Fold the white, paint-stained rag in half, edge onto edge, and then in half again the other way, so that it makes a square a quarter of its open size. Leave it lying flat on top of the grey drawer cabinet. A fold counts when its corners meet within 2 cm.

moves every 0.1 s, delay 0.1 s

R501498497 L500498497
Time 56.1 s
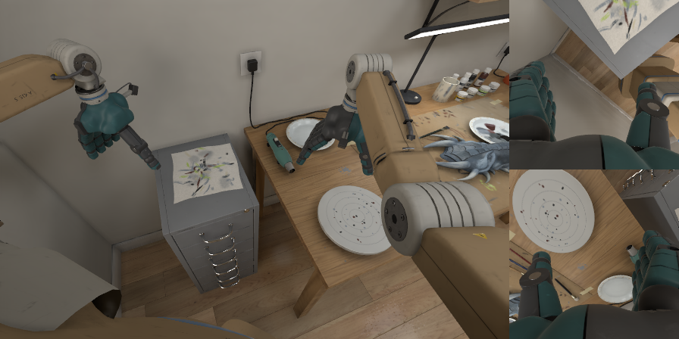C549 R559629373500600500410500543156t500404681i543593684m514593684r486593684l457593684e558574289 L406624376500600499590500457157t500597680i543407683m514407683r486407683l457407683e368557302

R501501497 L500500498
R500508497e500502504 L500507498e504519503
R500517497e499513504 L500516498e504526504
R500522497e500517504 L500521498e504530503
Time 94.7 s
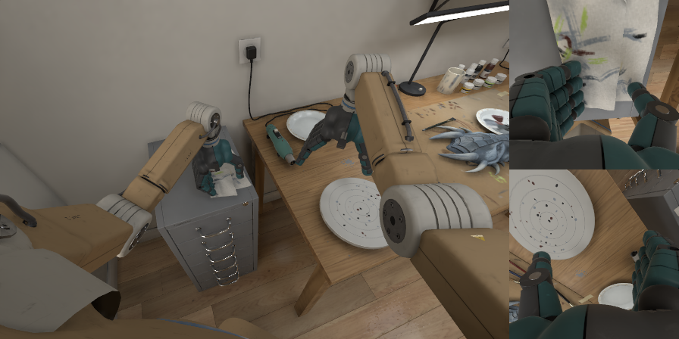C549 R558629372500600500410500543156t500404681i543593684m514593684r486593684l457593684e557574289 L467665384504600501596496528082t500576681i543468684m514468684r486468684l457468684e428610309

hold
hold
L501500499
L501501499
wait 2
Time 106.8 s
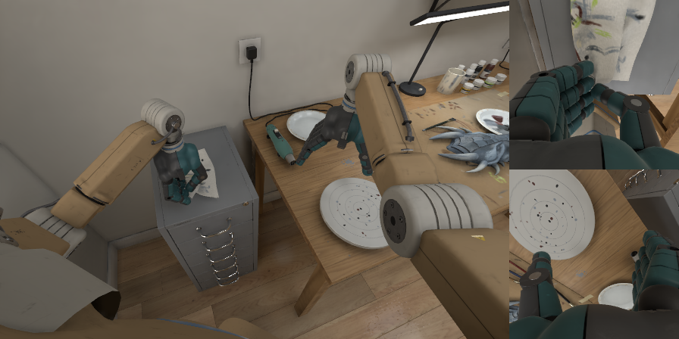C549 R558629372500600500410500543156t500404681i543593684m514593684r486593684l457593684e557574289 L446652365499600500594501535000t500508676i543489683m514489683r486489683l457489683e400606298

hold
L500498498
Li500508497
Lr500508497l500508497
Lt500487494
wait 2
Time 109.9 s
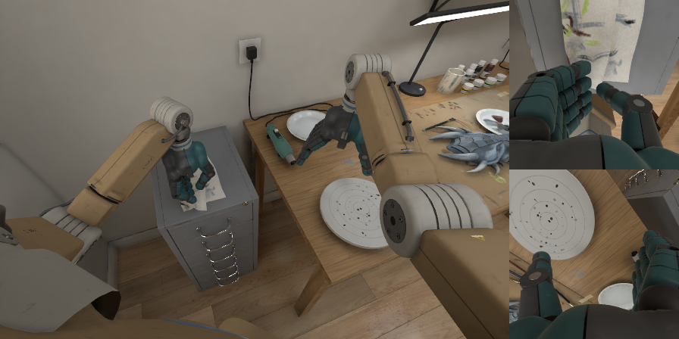C549 R558629372500600500410500543156t500404681i543593684m514593684r486593684l457593684e557574289 L451652366500600500593500537010t500519681i543484684m514484684r486484684l457484684e406608300

hold
L500498499
L500498500t500502500i500498500m500498500r500498500l500498500
L500499506500495500500t500508500i500492500m500492500r500492500l500492500
L499500514501489500500t500513500i500487500m500487500r500487500l500487500
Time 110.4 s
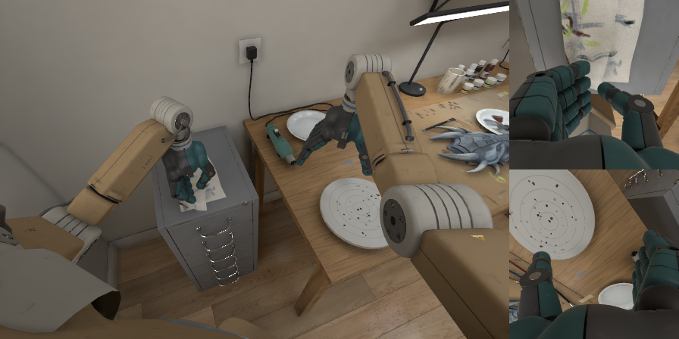C549 R558629372500600500410500543156t500404681i543593684m514593684r486593684l457593684e557574289 L451652368500600500592500539015t500522681i543481684m514481684r486481684l457481684e407608301

L497501520501485500500t500517500i500484500m500484500r500484500l500484500
L496501522500483500500t500519500i500483500m500483500r500483500l500483500
L496501523500483500500t500520500i500482500m500482500r500482500l500482500
L496501524501483500500t500517500i500486500m500486500r500486500l500486500
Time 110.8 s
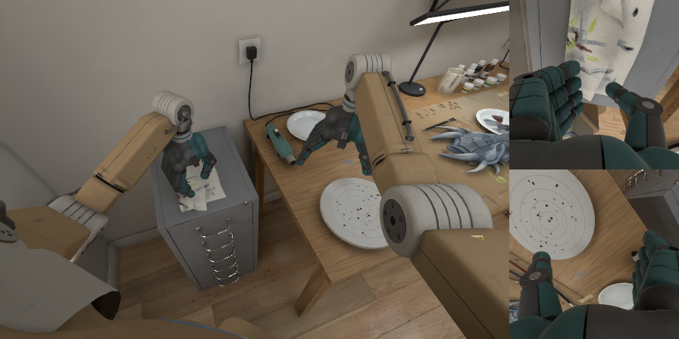C549 R558629372500600500410500543156t500404681i543593684m514593684r486593684l457593684e557574289 L449653378500600500580500560054t500540681i543461684m514461684r486461684l457461684e409605307

L495501524502483500500
L495502523502483500500
L496505521501483500500
L497509519501484500500
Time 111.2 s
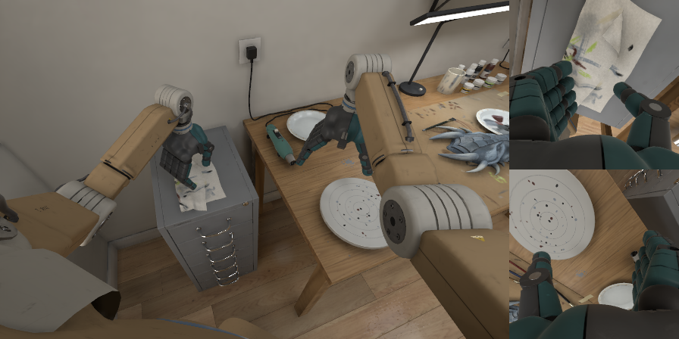C549 R558629372500600500410500543156t500404681i543593684m514593684r486593684l457593684e557575289 L447656388501600500561499579072t500550681i543453684m514453684r486453684l457453684e413602313

L499517512501490500500
L500522504501496500500
L500518499
L500510498
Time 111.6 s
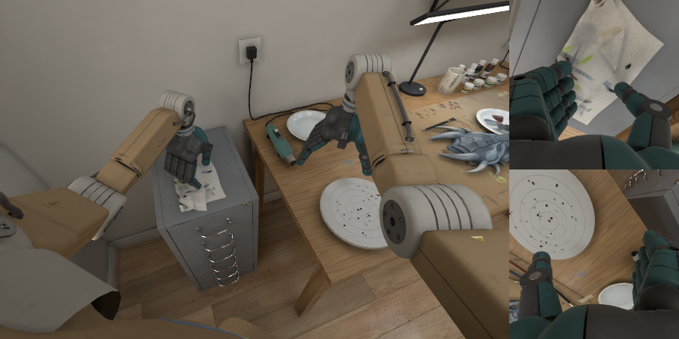C549 R558629372500600500410500543156t500404681i543593684m514593684r486593684l457593684e557575289 L447665392501600500553499585073t500551681i543453684m514453684r486453684l457453684e417603314

L501504498
hold
hold
Li500499500m500499500r500499500
L500499498
